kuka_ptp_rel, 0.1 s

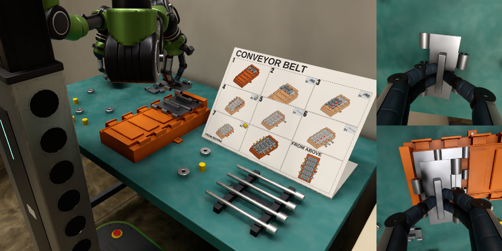R joints -39 -19 120 -24 -71 -140, 344 -60 988, -4 0 -100, -100 -1 4, 6, tips 0 -12 145, 12 11 147, -12 11 147. L joints 22 -5 94 -16 -108 -40, 392 357 897, 25 -7 -97, -93 25 -26, 6, tips 0 13 144, 12 -10 146, -12 -10 146. Torso joints 812. Base. Camera -366 -756 1379, 65 58 -50, 67 -75 0

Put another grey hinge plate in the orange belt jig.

R: PTP_REL {A1 -3.30, A2 -2.56, A3 0.49, A4 -1.62, A5 0.17, A6 4.23}
R: GRIP(0.0)
R: SET_thumb({thumb_x 0.0, thumb_y -1.1, thumb_z 0.6})
R: SET_middle({middle_x 0.0, middle_y -1.4, middle_z -0.5})
L: PTP_REL {A1 -0.02, A2 0.07, A3 -0.10, A4 0.00, A5 0.00, A6 0.02}
L: GRIP(0.0)
